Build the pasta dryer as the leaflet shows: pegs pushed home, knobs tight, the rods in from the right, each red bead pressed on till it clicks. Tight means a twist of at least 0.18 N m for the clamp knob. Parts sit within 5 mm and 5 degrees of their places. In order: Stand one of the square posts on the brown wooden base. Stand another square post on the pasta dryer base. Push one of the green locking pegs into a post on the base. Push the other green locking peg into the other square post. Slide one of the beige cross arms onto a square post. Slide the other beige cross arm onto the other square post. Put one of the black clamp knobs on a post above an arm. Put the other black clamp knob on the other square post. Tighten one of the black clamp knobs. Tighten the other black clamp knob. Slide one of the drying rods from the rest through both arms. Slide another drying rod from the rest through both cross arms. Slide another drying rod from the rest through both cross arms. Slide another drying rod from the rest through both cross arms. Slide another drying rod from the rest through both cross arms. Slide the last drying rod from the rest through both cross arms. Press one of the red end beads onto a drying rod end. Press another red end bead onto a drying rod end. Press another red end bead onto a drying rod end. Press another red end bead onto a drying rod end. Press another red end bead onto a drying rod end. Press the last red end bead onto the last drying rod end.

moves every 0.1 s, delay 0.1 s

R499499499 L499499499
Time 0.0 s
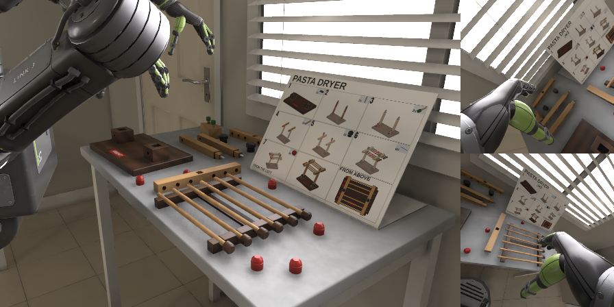C519 R452532431500600499596500528096t515488623i521606624m504606625r487607622l472604602e469501362 L472518533501600500404501472096t515512623i521394624m504394625r487393622l472396602e409529554

R499497499 L499497499
R499492499e500493500 L499492498e500493500
R499486498e500486499 L499485498e500486500
R499480498e500481500 L499478498e501480500
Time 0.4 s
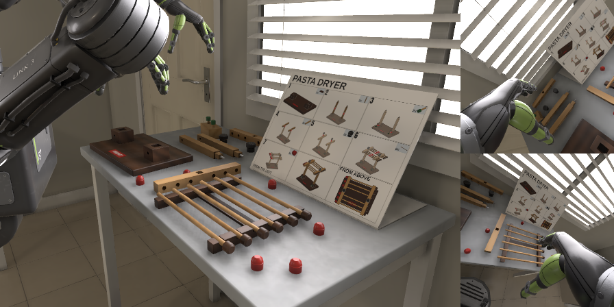C519 R452528431500600499596500528096t515488623i521606624m504606625r487607622l472604602e469498362 L472515533501600500404501472096t515512623i521394624m504394625r487393622l472396602e409526554

R499475498e499478500 L500474499e502477499
R499473499e499477500 L500473499e502476498
R499476499e500479500 L499476498e501478499
R499481499e501481500 L498480498e499481500
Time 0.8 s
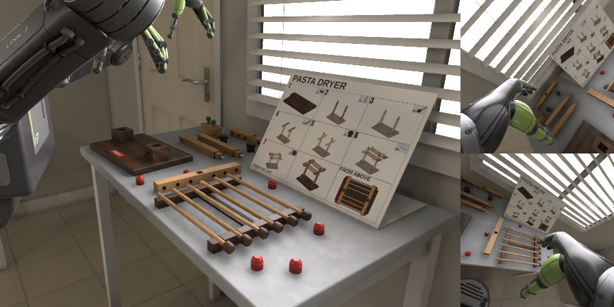C519 R452518431500600499596500528096t515488623i521606624m504606625r487607622l472604602e469489362 L472505533501600500404500472096t515512623i521394624m504394625r487393622l472396602e410516554

R499481499e501481500 L499480499e499481501
R499479498e501480500 L499479499e500480500
R499478498e500479500 L499477499e500479500
R499478499e500479500 L499477498e500479500
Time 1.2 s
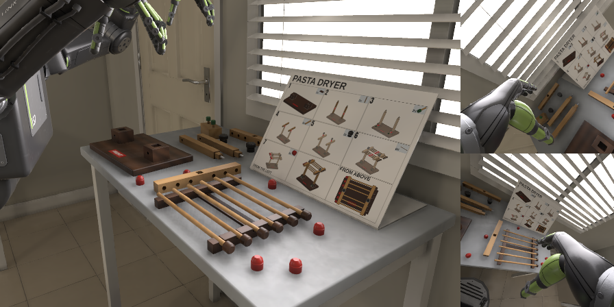C519 R452509431500600499596500528096t515488623i521606624m504606625r487607622l472604602e469480362 L472496533501600500404500472096t515512623i521394624m504394625r487393622l472396602e410507554

R499478499e500480500 L499478498e500479500
R499480498e500481500 L499480498e500481500
R499481498e501481499 L499480499e500481500
R499482499e501481500 L499481499e500482501
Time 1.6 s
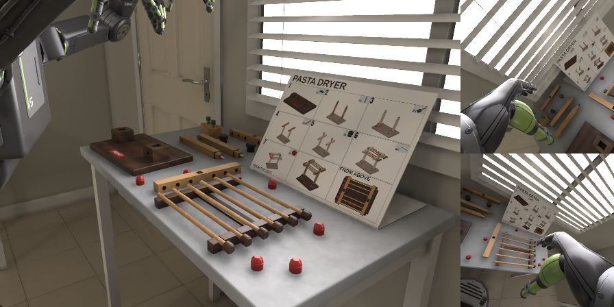C519 R452500431500600499596500528096t515488623i521606624m504606625r487607622l472604602e469471362 L472487533501600500404500472096t515512623i521394624m504394625r487393622l472396602e410498554

R500486499e502484500 L499486499e498485502
R499493499e502491500 L499492498
R499498498 L499497498
hold
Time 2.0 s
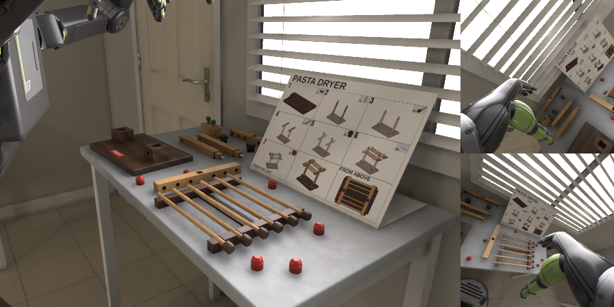C519 R452497431500600499596501528096t515488623i521606624m504606625r487607622l472604602e469466362 L472484533501600500404500472096t515512623i521394624m504394625r487393622l472396602e409494555

hold
hold
hold
hold
Li501500500r500513502l500503502
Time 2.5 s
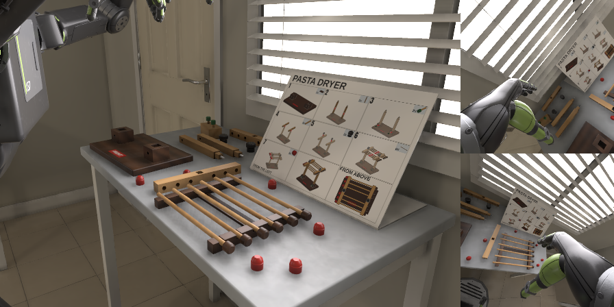C519 R452497431500600499596500528096t515488623i521606624m504606625r487607622l472604602e469466362 L472484533501600500404500472096t515512623i521394624m504394625r487393622l472396602e409494555

Li502500500m501500500r501546492l502524507
Li502500500m502500500r502560468l506556494
Lr502547450l507560464
Lr502519457l504535454
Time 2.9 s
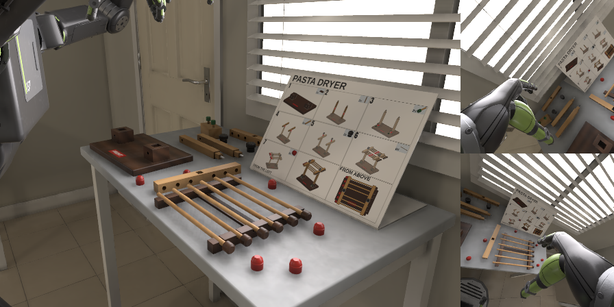C519 R452497431500600499596500528096t515488623i521606624m504606625r487607622l472604602e469466362 L472483533501600500404500472096t515512623i523395624m506394625r489457590l478454594e409494555

Ll501507469
Ll500497489
Lt500498501i500503501m500502500r500500497l501499495
L497506501500502499500t500488501i500515501m500512500
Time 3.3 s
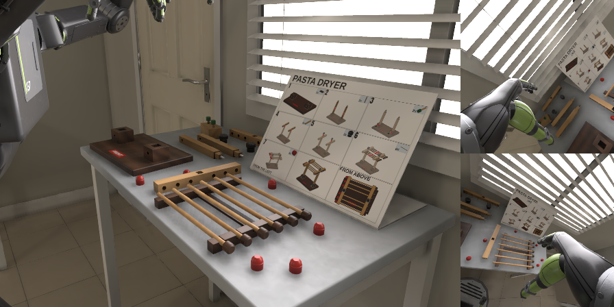C519 R452497431500600499596500528096t515488623i521606624m504606625r487607622l472604602e469466362 L472483533501600500404501472096t515512623i523395625m506394625r490460568l479460562e409494555

L494516504500505499500t500489501e483512510
L490529509499509498500t500487500i501511500m500512500l500500499
L487540512498513497500t500488500i501510500m500512500
L486547514498513497500t500487500i500511500m500512500
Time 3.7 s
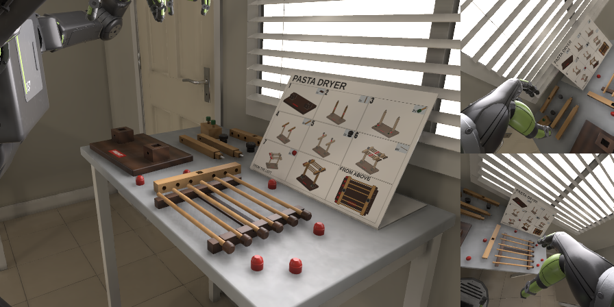C519 R452497431500600499596500528096t515488623i521606624m504606625r487607622l472604602e469466362 L469496537503600498401503485068t515495624i524413626m506411625r490460566l479461560e397503560

L487550514498511497500t500486500i500511500m500512500
L490551513498508497500t500488500i500511500m500512500
L492552512499505498500t500491500i500505500m500505500
L494552511t500498500i500504500m500505500
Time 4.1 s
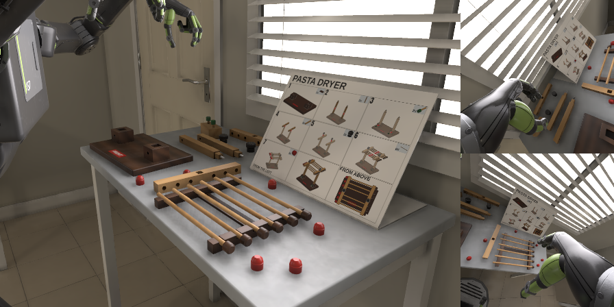C519 R452497432500600499596500528096t515488623i521606624m504606625r487607622l472604602e469466362 L465519543507600495400507498040t515480624i524426626m506425625r490460566l479461560e375512564

L496553510499498500500t500498500m500503500
L498553509500494500500t500498499i500504499m500503499r500499499
R499499499 L500553509500490500500t499500500i500501500m500501500r500499500
L503553508501487501500t500499500
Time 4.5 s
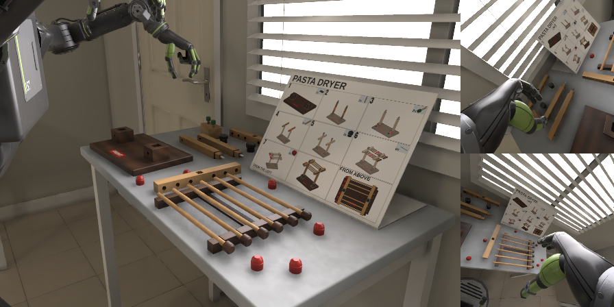C519 R452497431500600499596500528096t515488623i521606624m504606625r487607622l472604602e469466362 L464543548507600495401506490034t515478624i524429625m506428625r490460566l479461560e364512563

L505553508501483502500i500499500
L506554506501481502500
L507553506502480502500e515517500
L508552506502479502500
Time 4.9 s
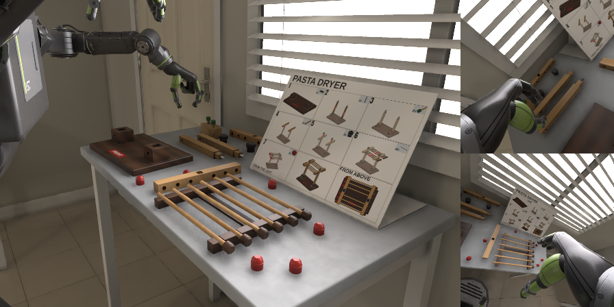C519 R452497431500600499596500528096t515488623i521606624m504606625r487607622l472604602e469466362 L467567552504600498407503464035t515478624i524428625m506428625r490459566l479461560e367518563

L508548506502480502500t500501500
L505540505501484502500
L504528503501488502500
L502515501501493501500
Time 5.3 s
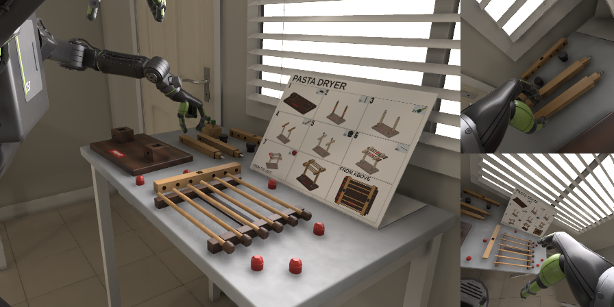C519 R452497432500600499596500528096t515488623i521606624m504606625r487607622l472604602e469466362 L470585555501600499418500442035t515479624i524428625m506428625r490459566l479461560e375527562

hold
hold
hold
hold
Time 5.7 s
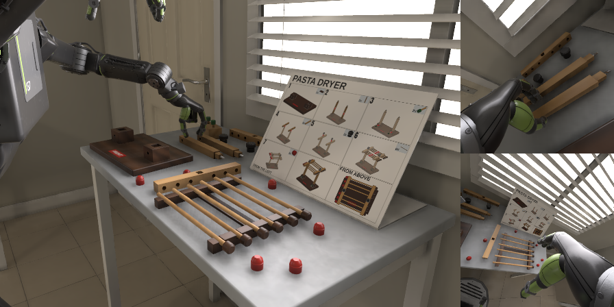C519 R452497431500600499596500528096t515488623i521606624m504606625r487607622l472604602e469466362 L470587555501600500419501441035t515479624i524428625m506428625r490459566l479461560e376528562

hold
hold
hold
L499497498
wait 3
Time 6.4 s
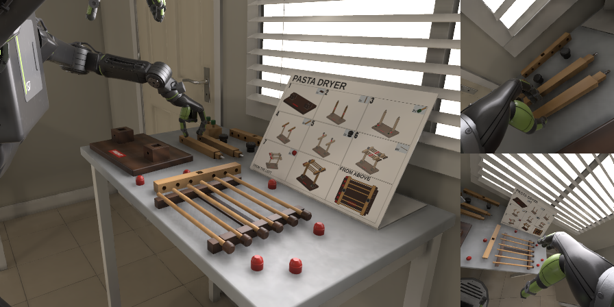C519 R452497431500600499596500528096t515488623i521606624m504606625r487607622l472604602e469466362 L470586554501600500419501441035t515479624i524428625m506428625r490459566l479461560e376528562

L500504499500499500500
L500510500
L500515499
L499515499
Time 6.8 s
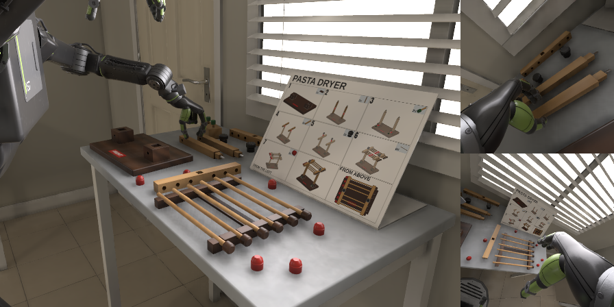C519 R452497431500600499596500528096t515488623i521606624m504606625r487607622l472604602e469466362 L470589555501600500420501440035t515479624i524428625m506428625r490459566l479461560e376530561

L499512499
L499510499
hold
hold
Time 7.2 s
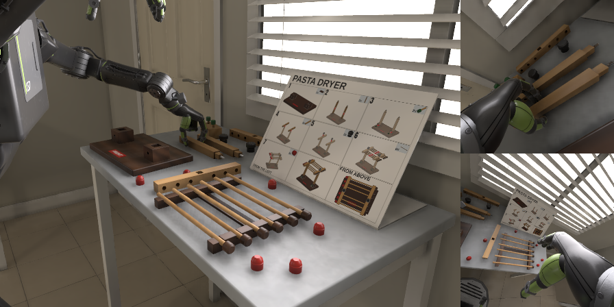C519 R452497431500600499596500528096t515488623i521606624m504606625r487607622l472604602e469466362 L470595555501600500420500440035t515479624i524428625m506428625r490459566l479461560e377531561

L500499499
hold
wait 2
Lt500488500i500511500m500512500
hold
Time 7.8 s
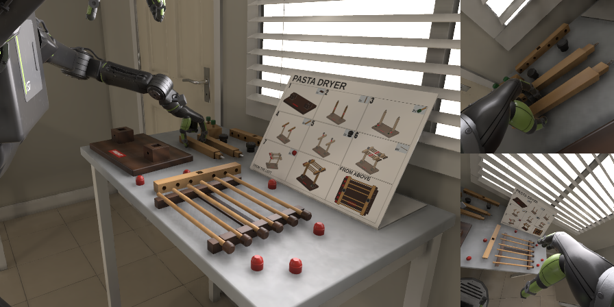C519 R452497431500600499596500528096t515488623i521606624m504606625r487607622l472604602e469466362 L470595555501600500420501440030t515476624i524431625m506431626r490459566l479461560e377532561

Lt500498500i500501500m500502500
Lt501492498i499502499m500502498r500500498l500500499
Lt502483494i498507497m500506496r500500497l500500497
Lt502479493i498510497m500510496r500500497l501500497
L499493499r500500497
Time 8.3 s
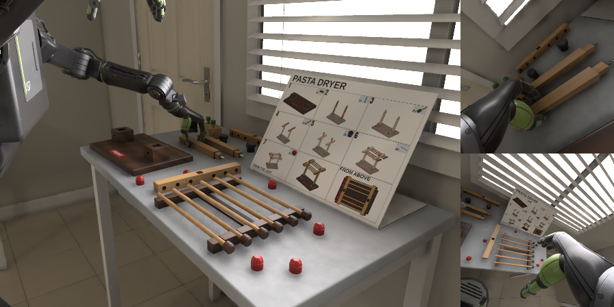C519 R452497431500600499596500528096t515488623i521606624m504606625r487607622l472604602e469466362 L470595555501600500420501440019t515469624i523435625m506435625r490459564l478461558e377532561

L499484499t502481494i499511497m500511496r500500497l501499498
L497473499499500498500r500500497l501500498
L492465498496501494500t502480493r500500497l500500498
L486464497491502490500m499510496l500500498
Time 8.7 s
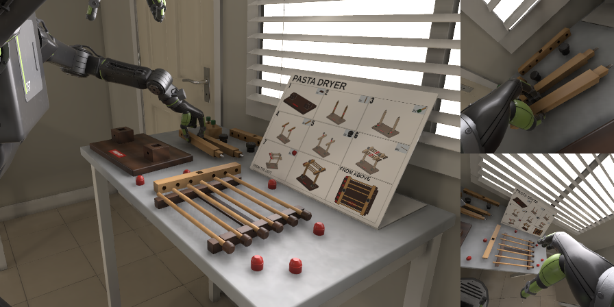C519 R452497432500600499596501528096t515488623i521606624m504606625r487607622l472604602e469466362 L469588555503600499420502440019t515470624i524436625m507436625r490460560l479460555e373526562

L479467497485503485500r500499497l500500498
L476470497482504482500
L475471496481504481500l500499498
L475473495481504481500
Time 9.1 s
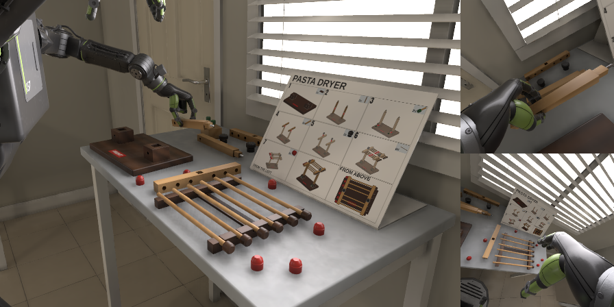C519 R452497432500600499596500528096t515488623i521606624m504606625r487607622l472604602e469466362 L461574553525594477418507443018t515469624i524436625m506436625r490459558l479460553e354506562

L476474493481504481500r500499499
L478476491480504481500
L480480487480503482500e495469492
L482484481480502483500r499499499l500499499
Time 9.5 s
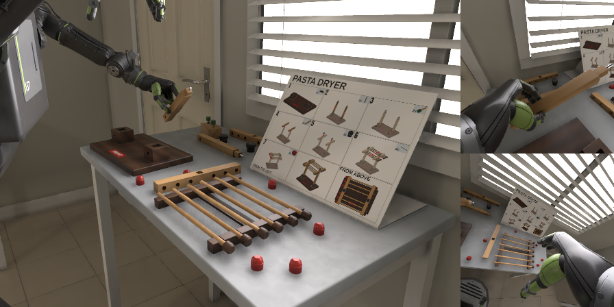C519 R452497431500600499596501528096t515488623i521606624m504606625r487607622l472604602e469466362 L452563549547573450418515445018t515469624i524436625m506436625r490458557l478459551e347490557

L484488475479501484500
L486492469478501485500
L489496464477501485500
L492498460477501485500
